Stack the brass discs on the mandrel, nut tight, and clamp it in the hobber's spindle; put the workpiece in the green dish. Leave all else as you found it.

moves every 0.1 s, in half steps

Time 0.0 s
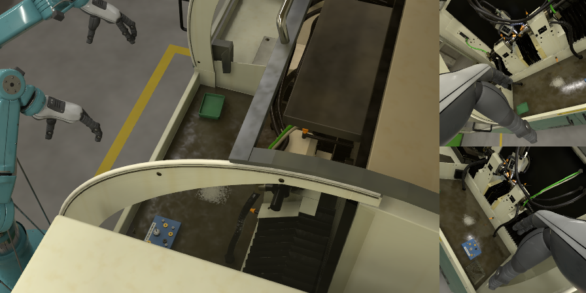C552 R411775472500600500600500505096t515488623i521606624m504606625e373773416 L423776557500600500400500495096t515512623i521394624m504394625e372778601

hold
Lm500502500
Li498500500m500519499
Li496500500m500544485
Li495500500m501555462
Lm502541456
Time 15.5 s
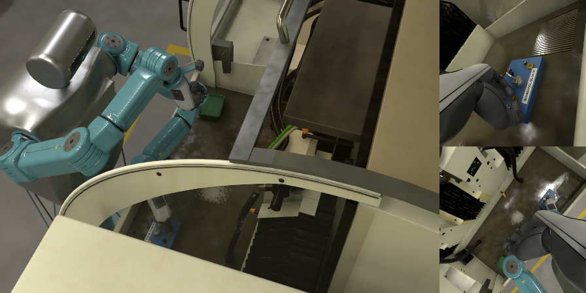C552 R487798529547550573494584446000t515548622i523549625m508549624e418781463 L452912488501600500446500584004t518467606i518439608m506456574e476853572

Li500505500
Lt500498500i501505500
Lt500500499i500501499
Lt500498498i500502498m500500497
hold
Lt501496499i501504499m500500497
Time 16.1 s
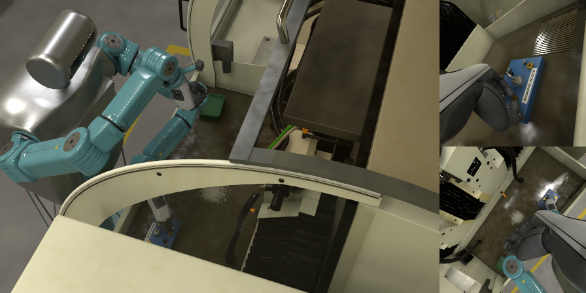C552 R487798529547550573494584446000t515548622i523549625m508549624e418781463 L452912488501600500446500584003t518466606i518441607m507456572e476853572

L500500500m500500497
L500490500t500497499m500500497
L498476499m500500497
L500456497
L501442498m500500497e512466494
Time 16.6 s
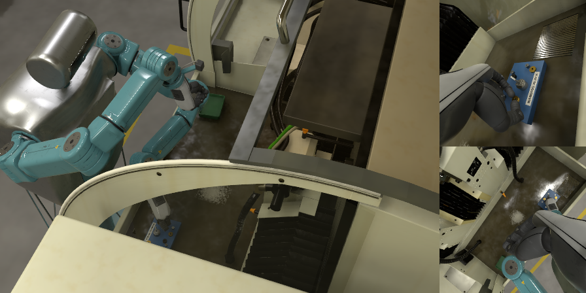C552 R487798529547550573494584446000t515548622i523549625m508549624e418781463 L452907488501600500446500584002t518466606i519442608m507456567e477851572

L500434497e513458493
L497436488e507462485
L492454468e493476469
L489480459e487490462
L492502468e488500473
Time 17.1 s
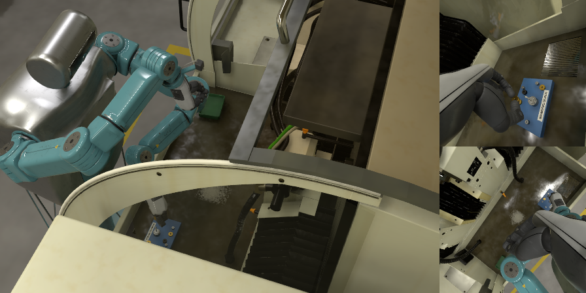C552 R486798529547550573494584446000t515548622i523549625m508549624e418781463 L450894483501600500446500584002t518466606i519442608m507456565e477843566

L498512486
L500508497
hold
hold
hold
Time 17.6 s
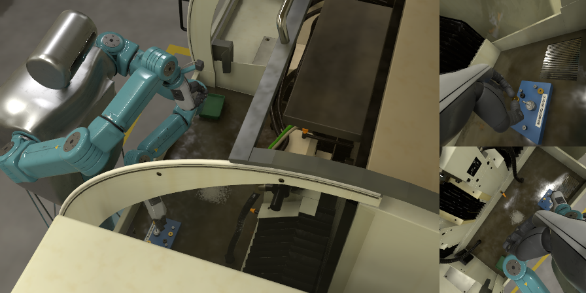C552 R487798529547550573494584446000t515548622i523549625m508549624e418781463 L450896481501600500446500584002t518466606i519442608m507456565e476844564

L500506497
L500512497
L500514497
L500512497
L501512498
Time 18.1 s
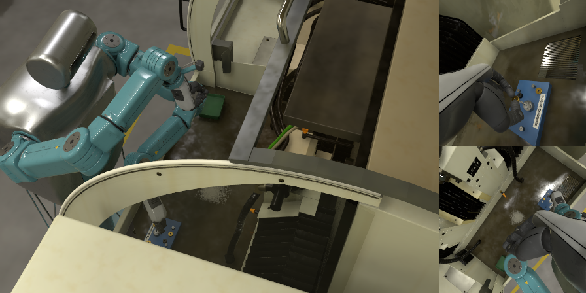C552 R487798529547550573494584446000t515548622i523549625m508549624e418781463 L450898480501600500446500584002t518466606i519442608m507456565e475845564

L500510500
L500506500
hold
hold
L500502500
L500506500
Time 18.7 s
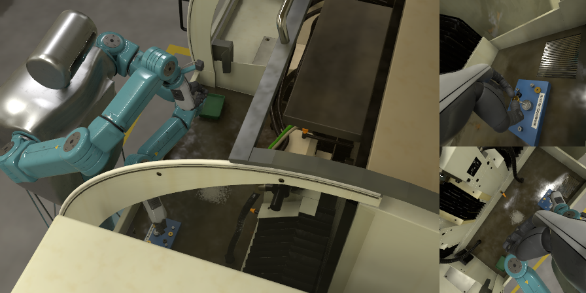C552 R487798529547550573494584446000t515548622i523549625m508549624e418781463 L450900480501600500446500584002t518466606i519442608m507456565e475846564

L500508500
L498506499
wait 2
L500500500
hold
L500502500
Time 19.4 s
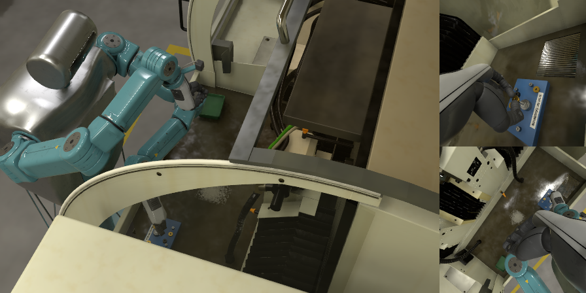C552 R487798529547550573494584446000t515548622i523549625m508549624e418781463 L450901480501600500446500584002t518466606i519442608m507456565e474847564

L502508501
L502516501t501497499m500499499
L500520500
L500520500
L500520500
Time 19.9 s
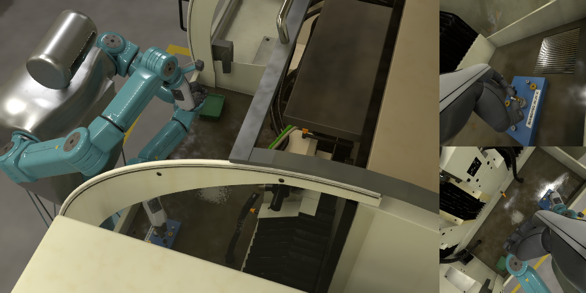C552 R487798529547550573494584446000t515548622i523549625m508549624e418781463 L450906480501600500446500584003t518467607i519442608m507455564e474849564

L500518500
L500510500
L500504500
hold
hold
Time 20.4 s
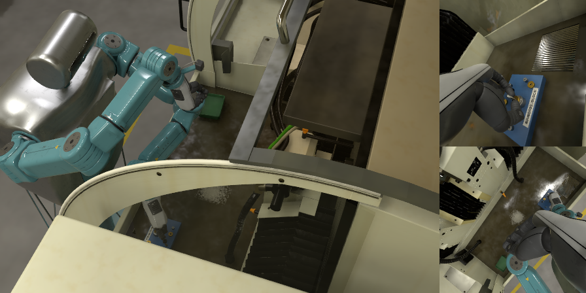C552 R487798529547550573494584446000t515548622i523549625m508549624e418781463 L450908480501600500446500584003t518467607i519442608m507455564e473851564

Lt501498499i500502499
Lt500499500i500501500
Lt500501500i500499500
Lt500502500i500498500
Lt500503500i500497500
Lt499504501i499494500m500501502
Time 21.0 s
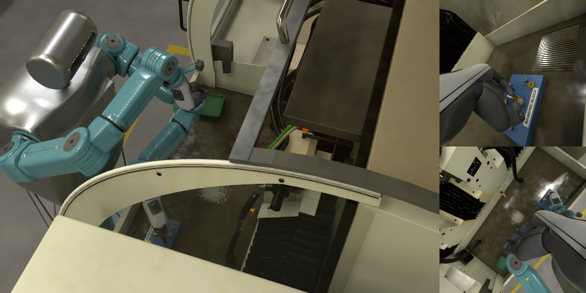C552 R487798529547550573494584446000t515548622i523549625m508549624e418781463 L450908480501600500446500584005t518468607i519441608m507455564e473851564

Lt499502500m500501505
Lm500501507
L500498500m500500506
L500486500m500500505
L501474498t500502500i500498500e507482498
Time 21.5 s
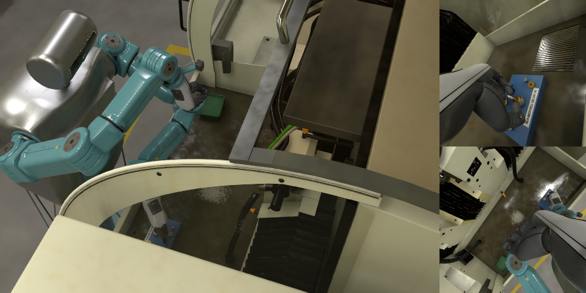C552 R487798529547550573494584446000t515548622i523549625m508549624e418781463 L450906480501600500446500584009t518470607i518436608m507457572e474850564

L504464498500496500500e507476498
L511462499500490500500e505478497
L530474501500478500500e504486498
L550492501500466500500
L548514500500468500500
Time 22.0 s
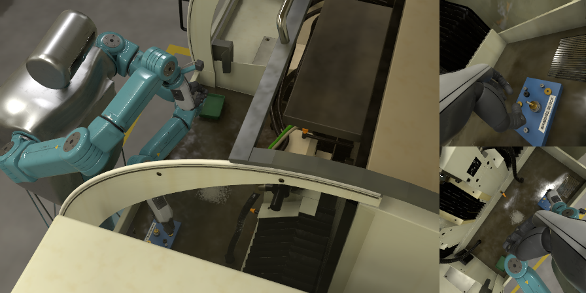C552 R487798529547550573494584446000t515548622i523549625m508549624e418781463 L456899480501600500434500575012t518472607i518434608m507457574e475846563

L533532500500478500500
L514538501500488500500
L504532501
L500518500
L500506500
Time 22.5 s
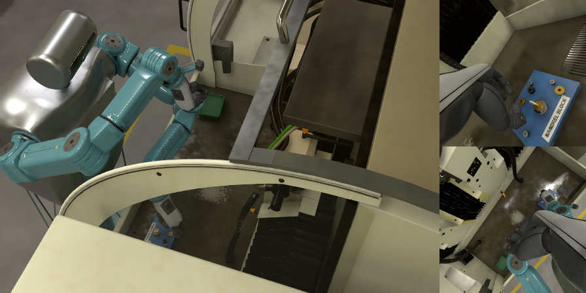C552 R487798529547550573494584446000t515548622i523549625m508549624e418781463 L461907480500600500426500568012t518472607i518434608m507457574e473851564

hold
hold
L498508499
L498516496
L498518496
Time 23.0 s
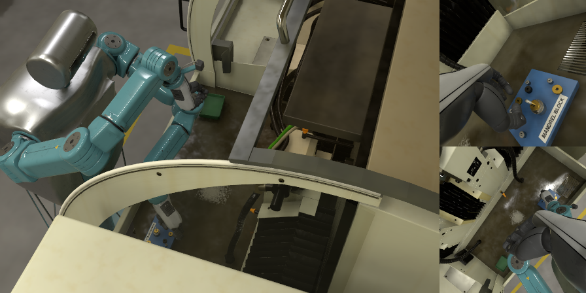C552 R487798529547550573494584446000t515548622i523549625m508549624e418781463 L460909480500600500426500568012t518472607i518434608m507457574e472852563

L500518497
L500518500
L500514500
L500508500
L500504500
hold
Lt500495500i500505500
